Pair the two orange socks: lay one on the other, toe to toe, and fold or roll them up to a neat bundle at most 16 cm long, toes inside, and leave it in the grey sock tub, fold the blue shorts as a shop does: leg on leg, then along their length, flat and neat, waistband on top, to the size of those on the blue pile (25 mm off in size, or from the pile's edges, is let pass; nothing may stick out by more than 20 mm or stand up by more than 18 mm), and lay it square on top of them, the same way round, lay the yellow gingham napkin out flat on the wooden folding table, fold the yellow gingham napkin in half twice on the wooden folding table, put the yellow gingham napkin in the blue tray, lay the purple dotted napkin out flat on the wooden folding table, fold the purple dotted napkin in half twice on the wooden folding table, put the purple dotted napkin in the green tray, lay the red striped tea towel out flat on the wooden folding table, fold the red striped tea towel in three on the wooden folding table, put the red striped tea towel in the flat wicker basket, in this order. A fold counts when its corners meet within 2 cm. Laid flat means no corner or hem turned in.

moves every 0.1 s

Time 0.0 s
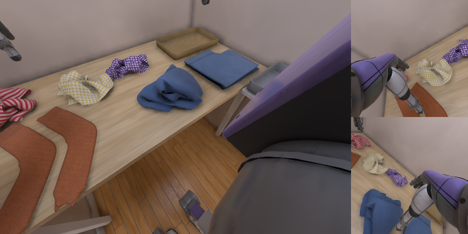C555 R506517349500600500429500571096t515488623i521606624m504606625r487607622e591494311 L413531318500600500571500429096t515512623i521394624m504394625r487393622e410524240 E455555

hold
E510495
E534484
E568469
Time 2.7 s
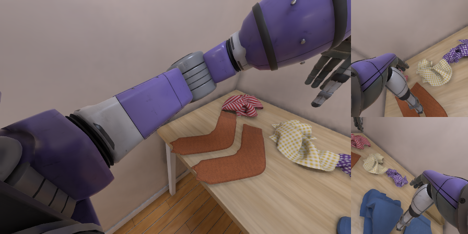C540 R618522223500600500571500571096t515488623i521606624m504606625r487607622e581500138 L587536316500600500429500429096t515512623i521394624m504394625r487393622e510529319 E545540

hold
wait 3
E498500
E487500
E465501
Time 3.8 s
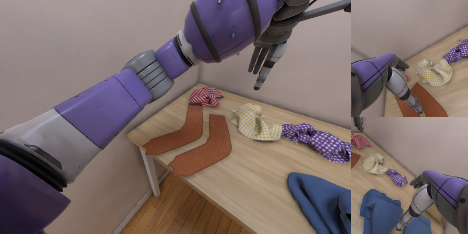C540 R613522263500600500543500590096t515488623i521606624m504606625r487607622e606499170 L553536340500600500457500410096t515512623i521394624m504394625r487393622e479529317 E526541

E343504
E331504
E326504
E329504
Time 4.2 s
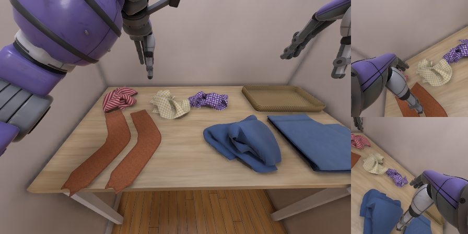C541 R564522327500600500475500597096t515488623i521606624m504606625r487607622e619499252 L469536347500600500525500403096t515512623i521394624m504394625r487393622e427528282 E486542

E337504
E349504
E369503
E394503
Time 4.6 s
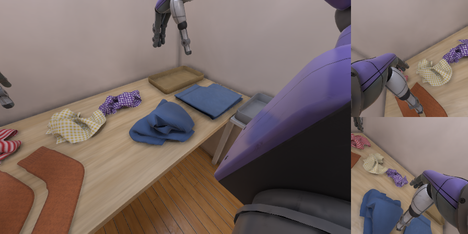C542 R489521345500600500420500560096t515488623i521606624m504606625r487607622e579499320 L402535301500600500580500440096t515512623i521394624m504394625r487393622e410528224 E447543

E422502
E452501
hold
hold
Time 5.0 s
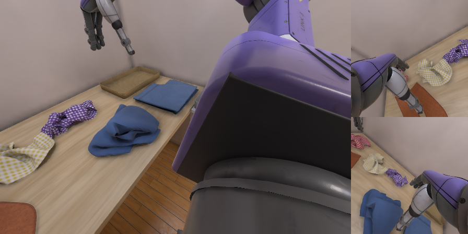C543 R458521338500600500407500537096t515488623i521606624m504606625r487607622e551499338 L386535272500600500593500464096t515512623i521394624m504394625r487393622e414528200 E432543

hold
hold
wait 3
R500501500 L500501500
Re500499501 Le500499499
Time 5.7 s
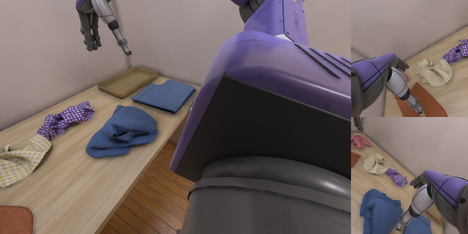C543 R457522338500600500407500536096t515488623i521606624m504606625r487607622e550499338 L386535271500600500593500464096t515512623i521394624m504394625r487393622e415528199 E431543

Re501497502 Le501498498
Re501495502 Le501496497
Re502494503 L500501500e501495496
R500502500e502494503 Le502495496
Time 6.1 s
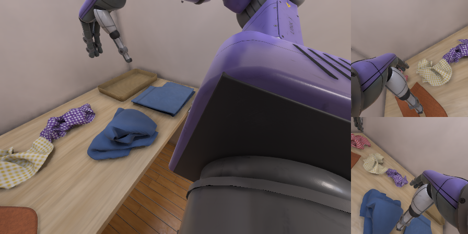C543 R456527338500600500407500536096t515488623i521606624m504606625r487607622e550502340 L385541271500600500593500464096t515512623i521394624m504394625r487393622e414532199 E431543

Re502493503 Le502493495
Re502493503 L500502500e502493495
Re502492503 Le503493495
Re502491503 Le503491495
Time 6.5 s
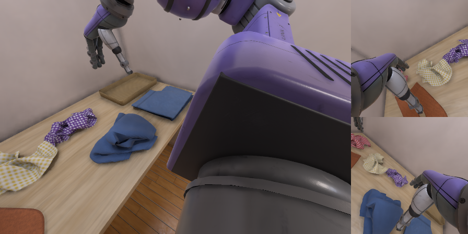C543 R454535339500600500407500536096t515488623i521606624m504606625r487607622e549507342 L383549272500600500593500464096t515512623i521394624m504394625r487393622e413537197 E431543

Re501492503 Le504491495
Re502491503 Le504490495
R500500500e502490502 Le505489495
Re502490502 Le505490496
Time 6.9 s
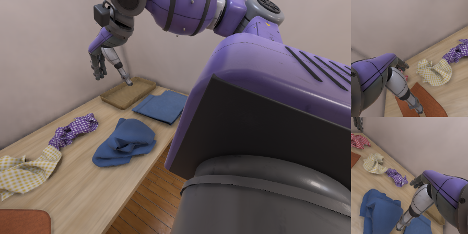C543 R452544340500600500407500536096t515488623i521606624m504606625r487607622e547512344 L380558273500600500593500464096t515512623i521394624m504394625r487393622e413542196 E431543

Re501491501 L500499500e504492497
R500500500e501492500 Le503493497
R500499500e501494500 Le502495498
R500498500 L500498500
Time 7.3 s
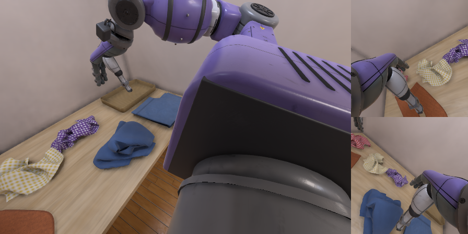C543 R450549340500600500407500536096t515488623i521606624m504606625r487607622e546514345 L379563274500600500593500465096t515512623i521394624m504394625r487393622e413543196 E431543

hold
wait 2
L500499500
hold
E502500
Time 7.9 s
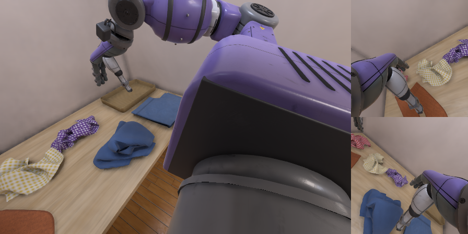C543 R450549340500600500407500536096t515488623i521606624m504606625r487607622e546514345 L379563274500600500593500464096t515512623i521394624m504394625r487393622e413543196 E431543

E517502
E543503
E575506
E606508
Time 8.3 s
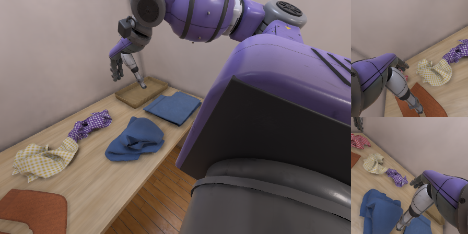C543 R467549346500600500413500549096t515488623i521606624m504606625r487607622e563513337 L387563291500600500587500451096t515512623i521394624m504394625r487393622e409543209 E440544

E632510
E648511
E656511
E653511
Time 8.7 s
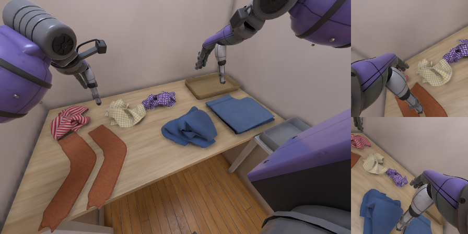C546 R539548346500600500455500589096t515488623i521606624m504606625r487607622e613512284 L441562345500600500545500411096t515512623i521394624m504394625r487393622e414542264 E474546

E638510
E614508
E582506
hold
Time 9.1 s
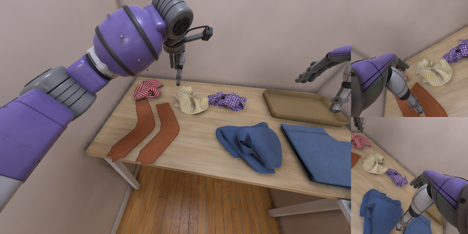C548 R593547311500600500507500600096t515488623i521606624m504606625r487607622e625512220 L508561360500600500493500400096t515512623i521394624m504394625r487393622e444541305 E504548

hold
hold
hold
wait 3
E499503
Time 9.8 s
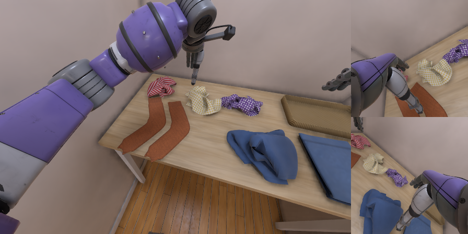C548 R599547304500600500514500599096t515488623i521606624m504606625r487607622e624512211 L518561359500600500486500401096t515512623i521394624m504394625r487393622e449541309 E508549

E492521
E480548
E470571
E468574
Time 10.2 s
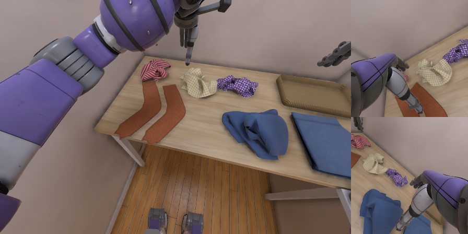C557 R594544312500600500508500600096t515488623i521606624m504606625r487607622e625509221 L510558362500600500492500400096t515512623i521394624m504394625r487393622e444538308 E505558

E476555
hold
hold
hold
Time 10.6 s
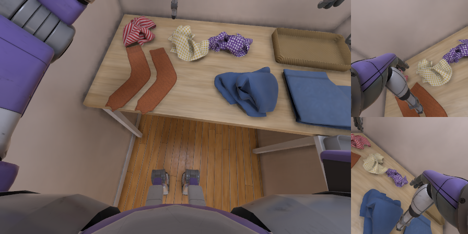C568 R587541323500600500500500600096t515488623i521606624m504606625r487607622e625505235 L499555366500600500500500400096t515512623i521394624m504394625r487393622e438535306 E500568

hold
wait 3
L500502499
L499508495
L497517488499501501500e494517494
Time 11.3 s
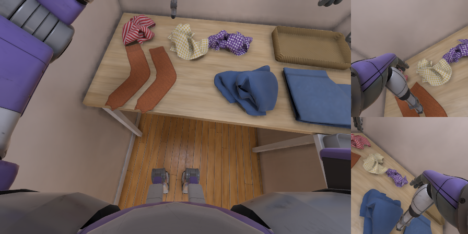C568 R587541323500600500499500600096t515488623i521606624m504606625r487607622e625505235 L499556365500600500501500400096t515512623i521394624m504394625r487393622e438536306 E500569

L494526481499502501500e492529490
L492533475499502501500e489537486
L490537469499502501500e487542482
L487537463e486545477
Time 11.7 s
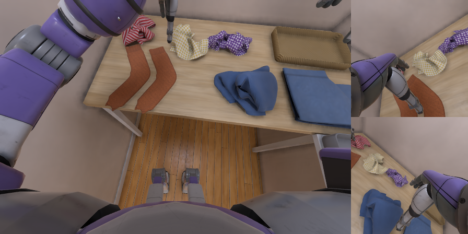C568 R587542324500600500499500600096t515488623i521606624m504606625r487607622e626506235 L495570355499600499498499400096t515512623i521394624m504394625r487393622e433552300 E500569

L485534460e485544472
L483532457e485543468
L482526458500499500500e486538467
L483520461500498499500e488532468
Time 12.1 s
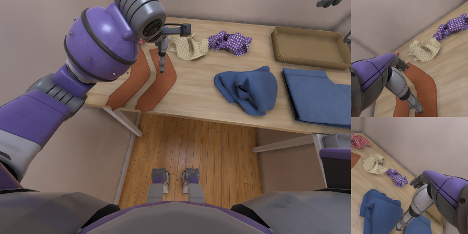C568 R587541324500600500499500600096t515488623i521606624m504606625r487607622e626506235 L488583337499600500498500400096t515512623i521394624m504394625r487393622e427570287 E500569

L485514467500498499500e490524472
L488510473500498500500e492517477
L492506482e496511485
L496503492
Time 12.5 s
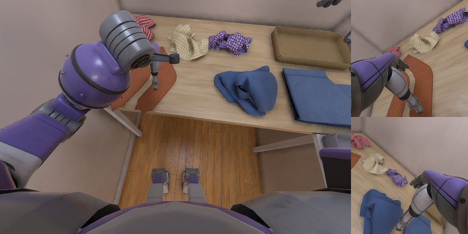C568 R587541324500600500499500600096t515488623i521606624m504606625r487607622e626506235 L483587325500600501500501400096t515512623i521394624m504394625r487393622e423578277 E500569

hold
hold
L500500500
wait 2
R502502501
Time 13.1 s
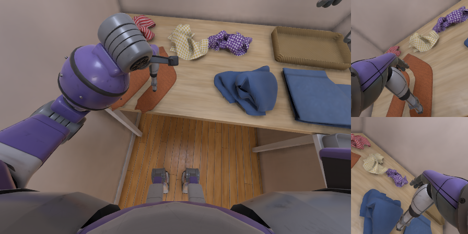C568 R587541324500600500499500600096t515488623i521606624m504606625r487607622e626506235 L483588325500600500500500400096t515512623i521394624m504394625r487393622e423578276 E500569

R505506503500499501500
R508511506500498503500
R509516508500496503500e504533507
R508521510500494503500e504541509
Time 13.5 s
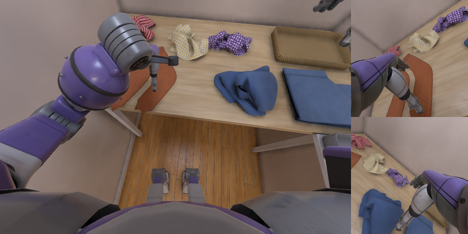C568 R589546326497600500496500600096t515488623i521606624m504606625r487607622e627514237 L483588325500600500500500400096t515512623i521394624m504394625r487393622e423578276 E500569

R504526513500493504500e500543513
R498532517500491504500e496547518
R489535521500488503500
R479537523499485502500
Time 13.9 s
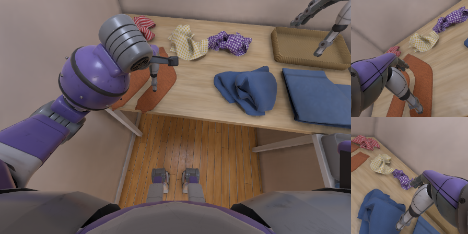C568 R588559333491600499482500598096t515488623i521606624m504606625r487607622e625535245 L483588325500600500500500400096t515512623i521394624m504394625r487393622e422578276 E500569

R468537526499482502500
R458534526500480501500
R451530526501479499500
R447523524502478498500
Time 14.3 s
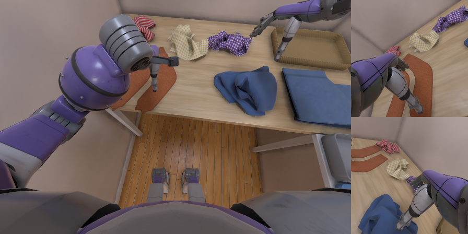C568 R571574344491599495455500589096t515488623i521606624m504606625r487607622e615552261 L483588325500600500500500400096t515512623i521394624m504394625r487393622e423578276 E500569

R445518521503478497500
R446513517504480497500e468518535
R451508513504482497500
R460504509503485497500
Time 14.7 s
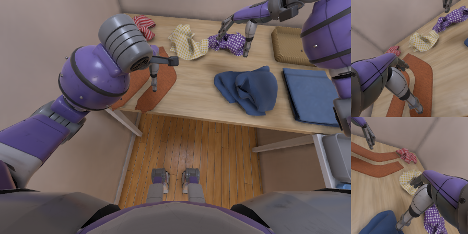C568 R549580351497600497430500571096t515488623i521606624m504606625r487607622e601559276 L483588325500600500500500400096t515512623i521394624m504394625r487393622e423578276 E500569

R470501507503489497500
R482502504502493498500
R492501501
hold
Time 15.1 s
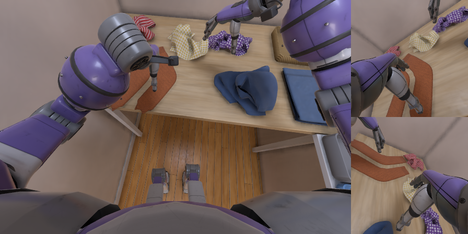C568 R540580353500600500422500562096t515488623i521606624m504606625r487607622e596559282 L483588325500600500500500400096t515512623i521394624m504394625r487393622e423578276 E500569

hold
hold
B501498504
B504494515
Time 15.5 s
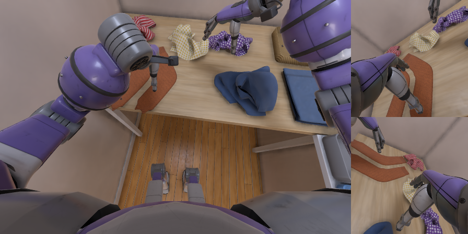C568 R540580353500600500422500563096t515488623i521606624m504606625r487607622e596560281 L483588325500600500500500400096t515512623i521394624m504394625r487393622e423578277 E500569

B509489529
B513484541
B516479552
B519475562
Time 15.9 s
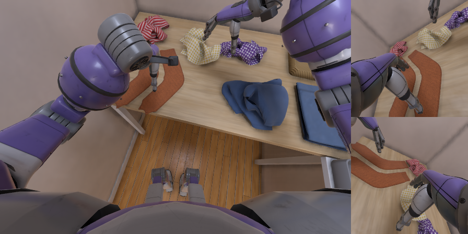C568 R540580353500600500422500563096t515488623i521606624m504606625r487607622e596560279 L483588325500600500500500400096t515512623i521394624m504394625r487393622e423578277 E500569

B522473569
B524471575
R500501502 B524471577
B524471576
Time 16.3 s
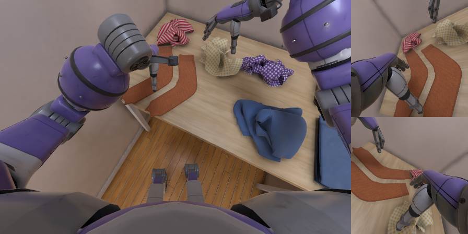C568 R540580353500600500422500563096t515488623i521606624m504606625r487607622e596559278 L483588325500600500500500400096t515512623i521394624m504394625r487393622e423578277 E500569

B523473572
B521475566
B518478558
B514481549
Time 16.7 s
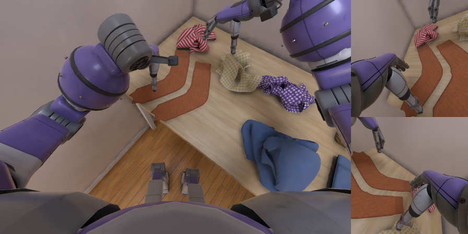C568 R540580353500600500422500563096t515488623i521606624m504606625r487607622e596559279 L483588325500600500500500400096t515512623i521394624m504394625r487393622e423578277 E500569

B511485537
B507490524
hold
hold
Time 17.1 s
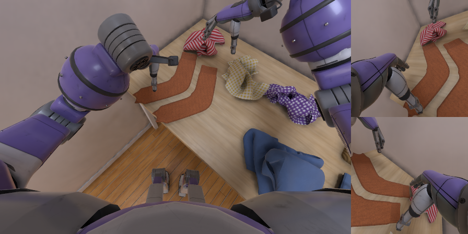C568 R540581353500600500422500563096t515488623i521606624m504606625r487607622e595559282 L483588325500600500500500400096t515512623i521394624m504394625r487393622e422578276 E500569

hold
hold
hold
R500507501500499500500t500502501i500498501m500498500r500498500 L504506495500499500500t500498501i500502501m500502500r500502500
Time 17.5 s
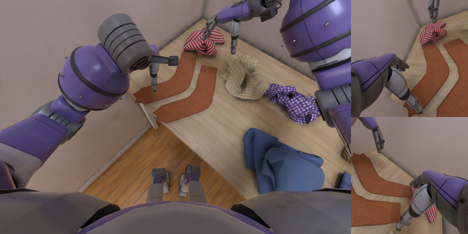C568 R540581353500600500422500562096t515488623i521606624m504606625r487607622e596560282 L483588325500600500501500400096t515512623i521394624m504394625r487393622e423578276 E500569

R499515502500498500500t500507501i500493501m500492500r500492500 L507512487500498500500t500493501i500507501m500508500r500508500
R498525503500497500500t500511501i500489501m500488500r500488500 L510518479500498500500t500489501i500511501m500512500r500512500
R499532504500496500500t500513500i500487500m500488500r500488500 L514523474500497500500t500487500i500513500m500512500r500512500
R499534504500496500500t500512500i500489500m500488500r500488500 L516526471500496500500t500488500i500511500m500512500r500512500
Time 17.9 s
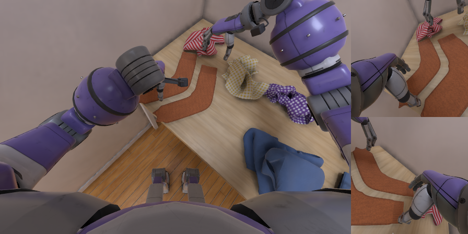C568 R540592355500600500419500559075t515502624i521591625m504593625r488593622e594563281 L488597315500600500505500400075t515498624i521409625m504407625r488407622e425583271 E500569

R499533504500496500500t500512500i500489500m500488500r500488500 L515526472500496500500t500488500i500511500m500512500r500512500
R499531503500496500500t500507500i500490500m500489500r500489500 L512525476500497500500t500493500i500510500m500511500r500511500
R499528502t500506500i500496500m500495500r500495500 L510522481500497500500t500494500i500504500m500505500r500505500
R500525502501499500500t500504500i500497500m500497500r500497500 L506520488t500496500i500503500m500503500r500503500e501506490
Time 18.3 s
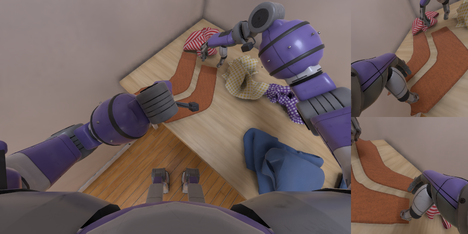C568 R539605356500600499416500555054t515512624i521581626m504581625r488581622e591567279 L493607306500600500510500400055t515488624i521419625m504419625r488419622e429589264 E500569

R500522501t500507500i500496500 L503518493500498500500t500493500i500504500e498503493
R500522500t500501500i500498500 L501518496t500499500i500502500
R500521499t500505500i500497500m500497500 L502517497500499500500t500495500i500503500m500503500
R500517499t500499500i500501500m500499500 L501514498499499500500t500501500i500499500m500501500
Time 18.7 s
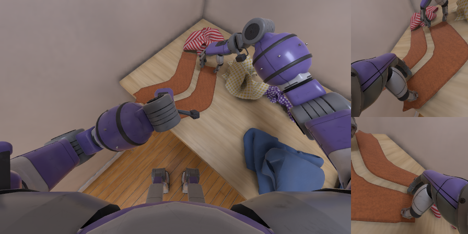C568 R539614356500600500416500555046t515517624i521578626m504579625r488580622e590570278 L494614304500600500512500401047t515483624i521422626m504421625r488420622e428590261 E500569

R500512500 L501510498
Rm500501500 L500505499500499500500m500499500
R499502500
hold
hold
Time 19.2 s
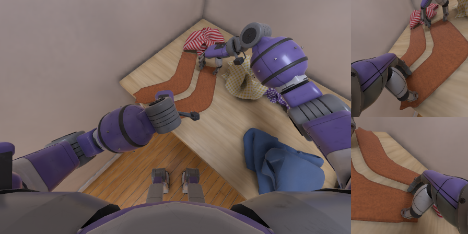C568 R539616356500600500416500555049t515515624i521579626m504579625r488580622e589571277 L494616304500600500513500401050t515485624i521421626m504421625r488420622e428591259 E500569

R501503499500499500500t500503500i500497500m500497500r500497500 L502503499500499500500t500497500i500503500m500503500r500503500
R502505499500498500500t500505500m500498500 L503506499500498500500t500495500m500502500
R502507499500497500500t500502500i500498500m500498500r500498500 L503507499500498500500t500498500i500502500m500502500r500502500
R501507499t500505499i500496499m500498499r500499500 L503506500500498500500t500495499i500504499m500502499r500501500
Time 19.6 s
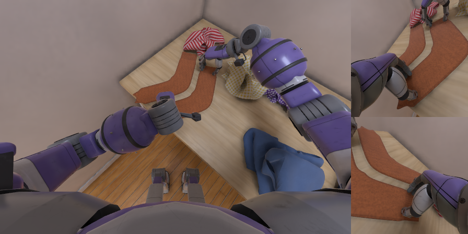C568 R540618356500600500415500552044t515518624i521577626m504577625r488577622e589571277 L495618303500600500515500401044t515482624i521423626m504423625r488422622e429592258 E500569

R500504500500499500500t500499500i500499500m500499500 L502504500t500501500i500501500m500501500
R500501500i500501500 Li500499500
hold
hold
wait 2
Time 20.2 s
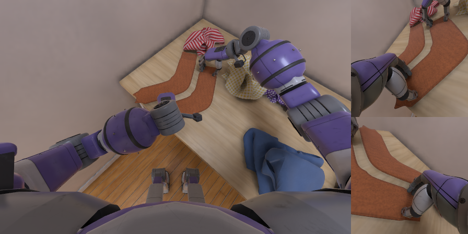C568 R540619356500600500414500552044t515517624i521577625m504576625r488577622e589572277 L496619303500600500516500401044t515483624i521424625m504424625r488423622e430592258 E500569

R500502500 L500502500
R501504500 L500503500
L500503500
hold
hold
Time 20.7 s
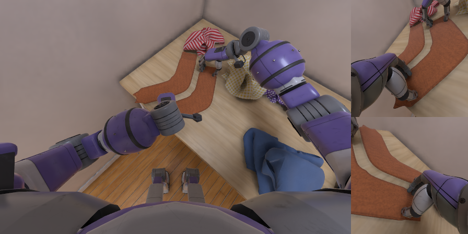C568 R540620356500600500414500552044t515517624i521576625m504576625r488577622e588572277 L496620304500600500516500401044t515483624i521424625m504424625r488423622e430592258 E500569

hold
R500504500 L500503500m500499500
R500505500 L500504500
Rm500501500
L500504500
Lm500499501
hold
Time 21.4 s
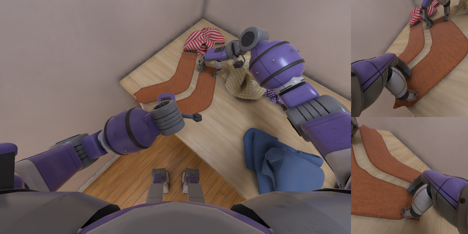C568 R540620356500600500414500552044t515517624i521576625m504576625r488577622e588572278 L496620304500600500516500401044t515483624i521424625m504424625r488423622e430592258 E500569

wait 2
Rt500501500i500499500r500499500 Lt500499500i500501500m500500501r500501500
R501503499t500507500i500494500m500494500r500493500 L500503500t500493500i500506500m500506500r500507500
Rt500511500i500489500m500489500r500489500 Lt500489500i500511500m500511500r500511500
Rt501515498i500493499m500497500r500495500 Lt501485497i500507499m500504499r500505500
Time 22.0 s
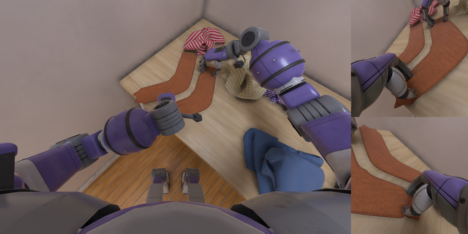C568 R540619356500600500414500552030t515523624i521569625m504568625r488569622e588572277 L496619304500600500516500401030t515476624i521431625m504432625r488431622e430592258 E500569

Rt503530491i500485496m500493498r500496500 Lt503471491i500515496m500508498r500504500
Rt504538484i499479493m500490497r500496500 Lt504463484i499521493m500511496r500504500
Rt503527487i499483494m500490497r500495500 Lt503474488i499517494
R500501500t502513494i499488496m500494499r500495500 Lt502487495i500512497m500506499r500505500
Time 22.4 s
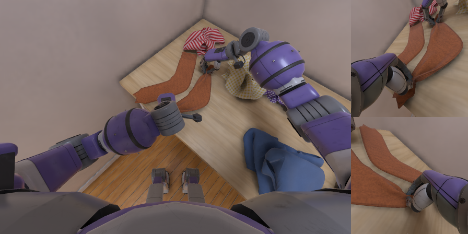C568 R540620355500600500414500552001t516546618i520561623m504562623r488564622e588572277 L496620303500600500516500401000t516453618i520440623m504439622r488436622e430592258 E500569

Rt503517492i500484495m500493499r500496500 Lt502484492i500515495m500506498r500505500
Rt503519490i500482494m500491498r500496500 Lt503481491i500518494m501508498r500505500
Rt503521489i500481493m501491497r500496500 Lt503480489i499519493m501509498r500504500
Rt503523488i499480492m501490497r500496500 Lt502479488r500503500
